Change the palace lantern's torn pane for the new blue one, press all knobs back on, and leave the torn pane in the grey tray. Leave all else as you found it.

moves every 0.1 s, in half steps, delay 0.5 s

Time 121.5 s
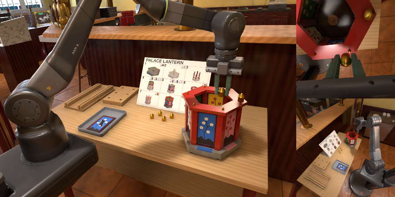C526 R561587415500600500589500455023e477490411

R495508504
R497512503
R498514501
R497516499
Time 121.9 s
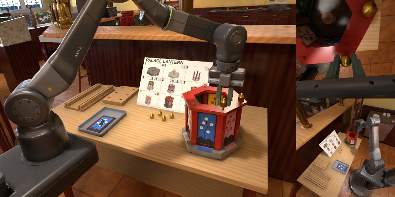C526 R561592414500600500589500455023e479491411

R497516499
hold
hold
R497502499
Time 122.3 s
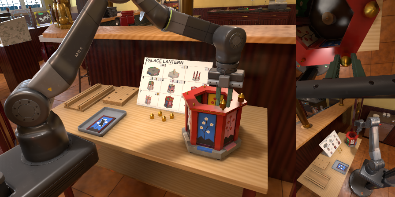C526 R561595415500600500589500455023e480492412

R497498499
hold
hold
R496500500
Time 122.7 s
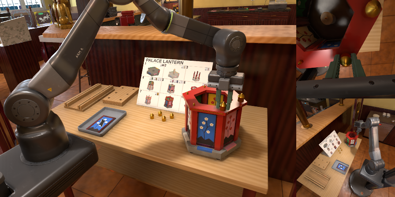C526 R561596415500600500589500455023e480493412

R498502501500500500521
hold
R497504499
hold
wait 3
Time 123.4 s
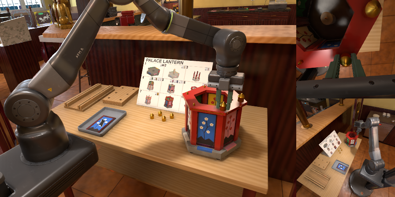C526 R561596415500600500589500455023e480493412

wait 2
R496496500
R496492500
R497474499
R496452502
